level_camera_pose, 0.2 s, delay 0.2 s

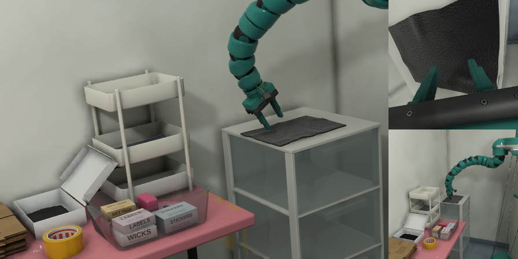R 207 518 1912, 42 87 26, -74 49 -47, 52. Camera 679, -3 26 96, 99 10 0
R552630728542587526426549453052

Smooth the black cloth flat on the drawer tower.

R552636728542587527426550454052
